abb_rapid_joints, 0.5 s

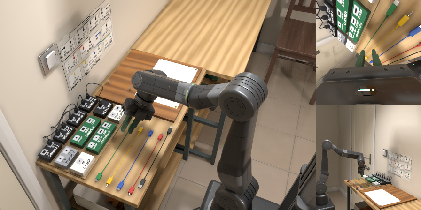R joints 13 16 87 34 68 28, 508 -39 108, 30 47 -83, -69 -50 -53, 21. Torso joints 251. Base. Camera 99 615 1045, 27 -63 -72, -91 -40 1
MoveAbsJ [12.9,16.0,86.8,34.1,68.4,27.7], vmax, fine, tool0;
g_MoveTo 20.9;
Set_torso [251.0];
Set_base [0.0,0.0,0.0];

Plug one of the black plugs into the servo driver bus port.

MoveAbsJ [11.7,12.5,95.3,40.7,73.2,42.0], vmax, fine, tool0;
